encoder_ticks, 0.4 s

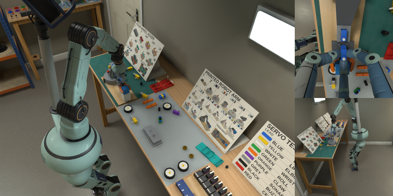R joints -35 12 119 -6 38 66, 341 243 988, 6 5 -100, 89 -46 3, 10, tips 0 -14 146, 12 6 146, -11 6 145. Torso joints 279. Base. Camera -83 -913 2008, 34 63 -70, 88 -48 -1
1653,2189,3397,1975,2482,2805,10,0,-14,146,12,6,146,-11,6,145,279,0,0,2048

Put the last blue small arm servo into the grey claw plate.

1657,2200,3398,1980,2471,2818,0,0,-6,142,5,-1,142,-7,3,143,279,0,0,2048
